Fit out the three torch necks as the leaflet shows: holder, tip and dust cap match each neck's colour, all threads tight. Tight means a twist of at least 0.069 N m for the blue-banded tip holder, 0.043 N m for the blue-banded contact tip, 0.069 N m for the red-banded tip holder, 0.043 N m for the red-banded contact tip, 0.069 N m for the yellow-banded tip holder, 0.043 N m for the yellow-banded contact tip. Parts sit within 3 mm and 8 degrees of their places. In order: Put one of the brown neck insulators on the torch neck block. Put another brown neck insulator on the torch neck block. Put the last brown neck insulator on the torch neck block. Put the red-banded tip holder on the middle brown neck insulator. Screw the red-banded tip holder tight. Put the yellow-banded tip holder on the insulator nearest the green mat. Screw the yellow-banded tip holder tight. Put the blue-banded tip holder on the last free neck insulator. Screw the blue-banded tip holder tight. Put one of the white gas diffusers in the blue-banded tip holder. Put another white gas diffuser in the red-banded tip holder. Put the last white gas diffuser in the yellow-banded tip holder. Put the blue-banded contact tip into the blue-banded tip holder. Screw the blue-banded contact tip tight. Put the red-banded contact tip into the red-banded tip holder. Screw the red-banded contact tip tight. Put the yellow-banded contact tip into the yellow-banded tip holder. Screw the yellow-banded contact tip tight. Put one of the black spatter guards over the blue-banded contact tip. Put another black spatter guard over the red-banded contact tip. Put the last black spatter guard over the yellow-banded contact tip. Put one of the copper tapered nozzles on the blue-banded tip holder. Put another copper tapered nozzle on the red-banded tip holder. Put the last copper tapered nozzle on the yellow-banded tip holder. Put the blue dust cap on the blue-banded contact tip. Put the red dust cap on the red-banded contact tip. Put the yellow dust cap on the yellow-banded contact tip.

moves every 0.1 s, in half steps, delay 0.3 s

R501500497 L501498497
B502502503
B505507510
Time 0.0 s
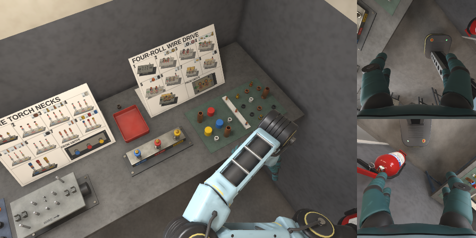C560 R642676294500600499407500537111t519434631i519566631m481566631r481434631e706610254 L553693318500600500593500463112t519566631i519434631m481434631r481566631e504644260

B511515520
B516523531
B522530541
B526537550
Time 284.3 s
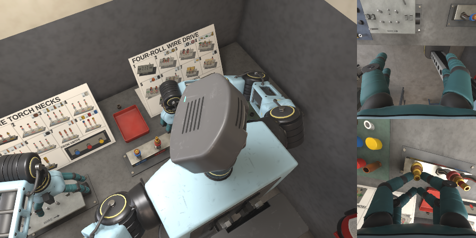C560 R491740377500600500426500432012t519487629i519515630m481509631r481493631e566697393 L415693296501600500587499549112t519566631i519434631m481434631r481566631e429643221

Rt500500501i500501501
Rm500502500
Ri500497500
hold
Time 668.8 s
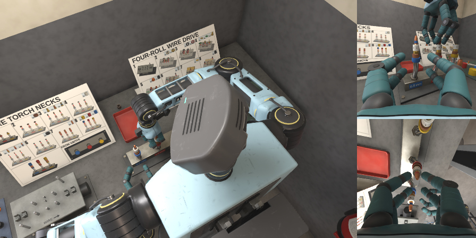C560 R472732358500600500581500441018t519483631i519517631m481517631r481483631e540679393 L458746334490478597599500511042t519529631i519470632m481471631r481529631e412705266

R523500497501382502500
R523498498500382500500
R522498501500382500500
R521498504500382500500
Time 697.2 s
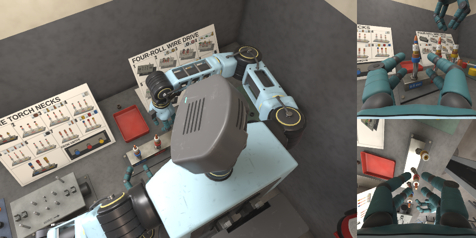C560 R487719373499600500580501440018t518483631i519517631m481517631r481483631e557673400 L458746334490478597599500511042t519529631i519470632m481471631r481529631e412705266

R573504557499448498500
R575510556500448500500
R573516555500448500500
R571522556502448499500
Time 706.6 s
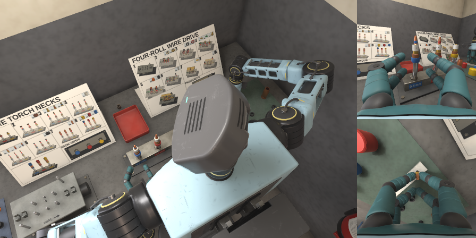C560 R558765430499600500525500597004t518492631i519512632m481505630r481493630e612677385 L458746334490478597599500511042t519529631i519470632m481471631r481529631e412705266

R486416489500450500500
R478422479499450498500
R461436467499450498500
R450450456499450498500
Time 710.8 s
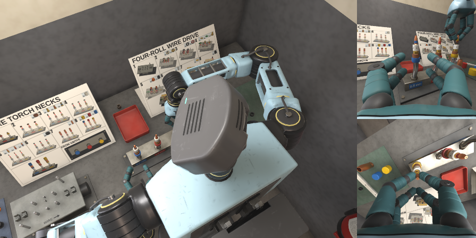C560 R496728377500600499400500490003t518492631i519512632m481505630r481493630e568675401 L458746334490478597599500511042t519529631i519470632m481471631r481529631e412705265

R502500499
hold
R502502499
hold
R502502499
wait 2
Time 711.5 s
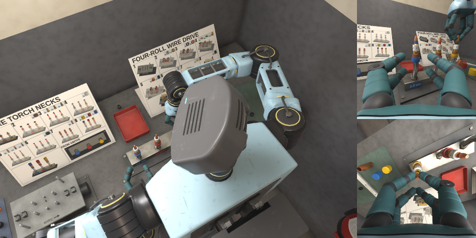C560 R496729377500600499400500490003t518492631i519512632m481505630r481493630e569675401 L458746334490478597599500511042t519529631i519470632m481471631r481529631e412705265

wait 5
R501500497
hold
hold
hold
R502502499
hold
hold
hold
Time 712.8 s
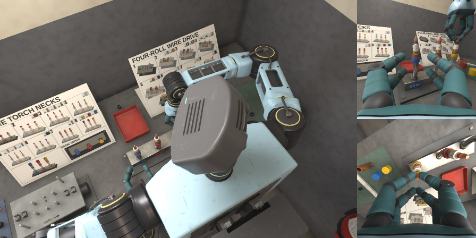C560 R495729377500600499400500490003t518492631i519512632m481505630r481493630e568675401 L458746334490478597599500511042t519529631i519470632m481471631r481529631e412705265

R504502498
hold
hold
R502502499
hold
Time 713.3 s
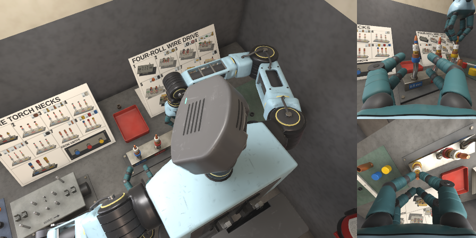C560 R496730377500600499400500490003t518492631i519512632m481505630r481493630e568675401 L458746334490478597599500511042t519529631i519470632m481471631r481529631e412705265

R502502499
R502502499
hold
R504498498
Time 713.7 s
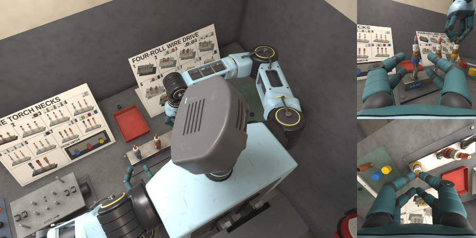C560 R495730377500600499400500490003t518492631i519512632m481505630r481493630e568675401 L458746334490478597599500511042t519529631i519470632m481471631r481529631e412705265

hold
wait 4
R504498498500506500500i500481491m500487493r500514493
R505500498500522500500i500480491m500486493
R509502496500538500500
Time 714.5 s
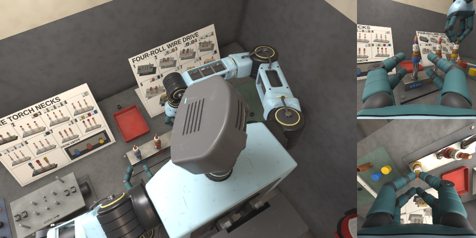C560 R495730377500600499400500491004t518492631i519512632m481505630r481493630e569675401 L458746334490478597599500511042t519529631i519470632m481471631r481529631e412705265

R509502496500548500500
R511502495500552500500
R511502495500552500500
R511502495500552500500
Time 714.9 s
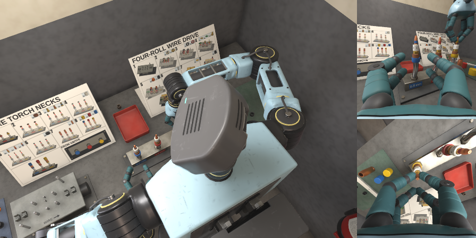C560 R496730377500600499400500507003t518492631i519512632m481505630r481494630e569676401 L458746334490478597599500511042t519529631i519470632m481471631r481529631e412705265

R511502495500552500500
R510500493500552500500
R510500493500552500500
R510502493500554500500
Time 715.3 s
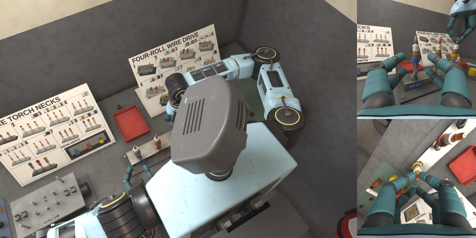C560 R497730377499600499406500535003t518492631i519512632m481505630r481494630e570677401 L458746334490478597599500511042t519529631i519470632m481471631r481529631e412705265

R509502492500554500500
R509500492500554500500
R509500492500552500500
R509500490499552498500
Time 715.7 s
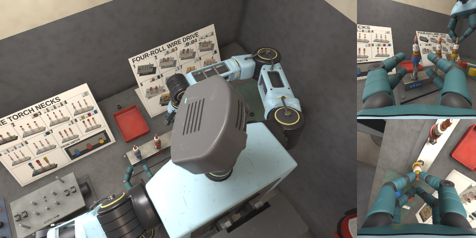C560 R498730376499600499421500561003t518492631i519512632m481505630r481494630e571677400 L458746334490478597599500511042t519529631i519470632m481471631r481529631e412705265

R509502490499552498500
R508502488499552498500
R506500489500552500500
R506500489500552500500
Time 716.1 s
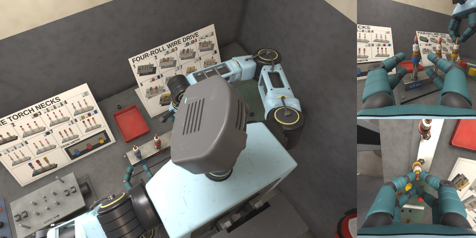C560 R499730375499600499445500584003t518492631i519512632m481505630r481494630e572678400 L458746334490478597599500511042t519529631i519470632m481471631r481529631e412705265

R506500489500552500500
R506502489500552500500
R503502488500552500500
R503500488500552500500
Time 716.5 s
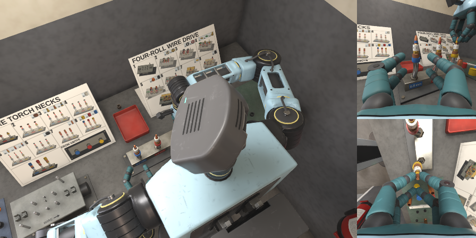C560 R500730373499600499472500596003t518492631i519512632m481505630r481494630e572679400 L458746334490478597599500511042t519529631i519470632m481471631r481529631e412705265

R503500488500554500500
R503500488500552500500
R501502488500552500500
R501502488500552500500
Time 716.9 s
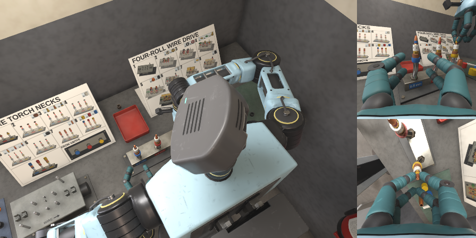C560 R500730372499600500497500600003t518492631i519512632m481505630r481494630e571680400 L458746334490478597599500511042t519529631i519470632m481471631r481529631e412705265

R501500487500554500500
R499500487499554498500
R499500487497552499500
R498502490498552501500
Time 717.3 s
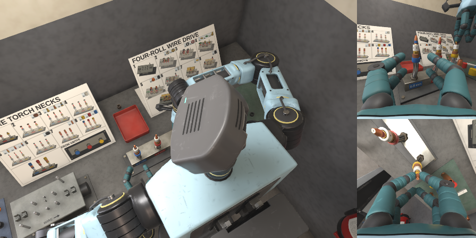C560 R499730371499600500527500596003t518492631i519512632m481505630r481494630e570682399 L458746334490478597599500511042t519529631i519470632m481471631r481529631e412705265

R497502488500552500500
R497500488500552500500
R498500490500552500500
R496500491498552501500
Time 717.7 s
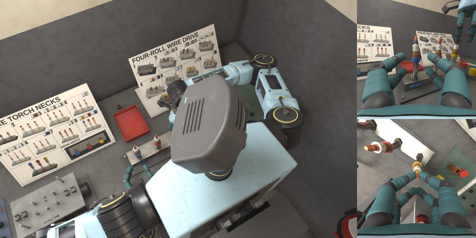C560 R499730370499600500554501584003t518492631i519512632m481505630r481494630e569683399 L458746334490478597599500511042t519529631i519470632m481471631r481529631e412705265

R496502491500552500500
R494502492500554500500
R494500492500552500500
R495500493498546501500
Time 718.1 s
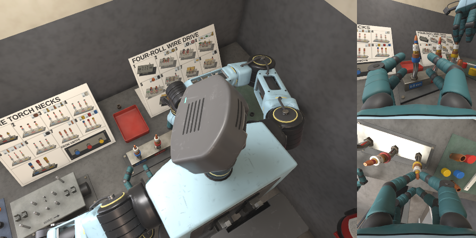C560 R498730369499600500576501565003t518492631i519512632m481505630r481494630e568684399 L458746334490478597599500511042t519529631i519470632m481471631r481529631e412705265

Ri499480490
R500500496500514500500
R502500495
hold
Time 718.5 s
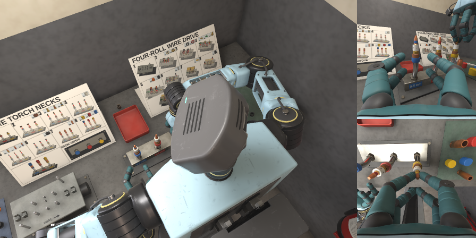C560 R497730368499600500590501544003t518492631i519512632m481505630r481494630e567685398 L458746334490478597599500511042t519529631i519470632m481471631r481529631e412705265

hold
R502500495500502500500
R500500496498514501500
R498500495498530501500
R495500493498544501500
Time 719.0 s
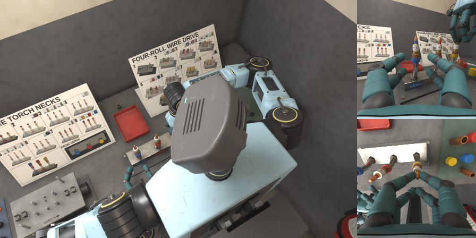C560 R497730368499600501591500542003t518492631i519512632m481505630r481494630e566686398 L458746334490478597599500511042t519529631i519470632m481471631r481529631e412705265

R493502494500550500500
R493502494500552500500
R494500496500552500500
R492500497500552500500
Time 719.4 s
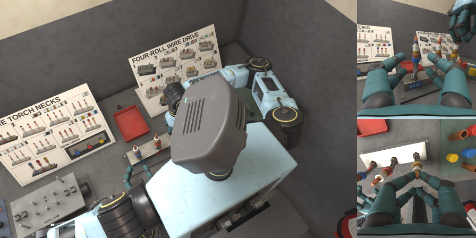C560 R496730368499600500597501526003t518492631i519512631m481505630r481494630e566686398 L458746334490478597599500511042t519529631i519470632m481471631r481529631e412705265

R492500497500552500500
R492500497500554500500
R493500499498554501500
R493500499498554501500
